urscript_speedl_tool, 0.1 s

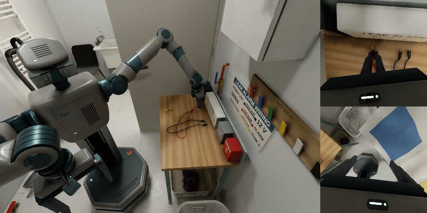R -267 499 171, 0 100 0, -76 0 -65, 128. L 244 794 875, 20 98 5, 24 0 -97, 12. Base. Camera 848, -5 66 75, 100 8 0

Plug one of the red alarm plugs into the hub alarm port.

speedl(in_tool([0.000, 0.000, 0.000, 0.00, 0.00, 0.00]), a=5) # right
rq_move(0) # right
speedl(in_tool([0.044, 0.001, 0.009, -0.05, 0.01, 0.42]), a=5) # left
rq_move(255) # left
set_base([0.000, 0.000, 0.00])
